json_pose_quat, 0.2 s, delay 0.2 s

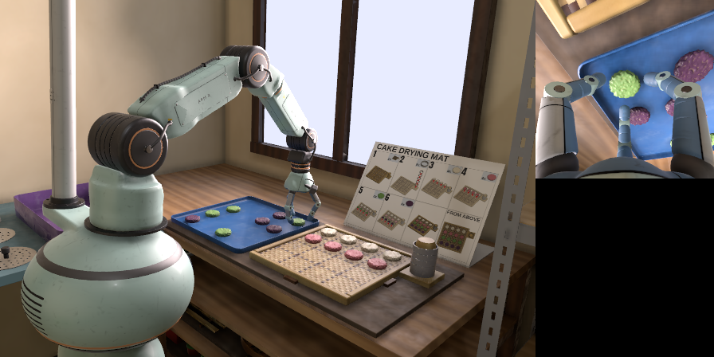R 600 83 843, -1 1 -100, -65 76 1, 60, tips 0 -38 146, 33 19 147, -33 19 146. Base. Camera -440 -858 1349, 67 70 -26, 73 -69 2
{"arm": {"position": [0.600, 0.083, 0.843], "rotation": [0.002, 0.344, -0.939, -0.004], "gripper": 0.060, "thumb": [0.000, -0.038, 0.146], "index": [0.033, 0.019, 0.147], "middle": [-0.033, 0.019, 0.146]}, "base": [0.000, 0.000, 0.000]}

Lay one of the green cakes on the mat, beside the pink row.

{"arm": {"position": [0.600, 0.083, 0.832], "rotation": [0.001, 0.344, -0.939, -0.004]}}
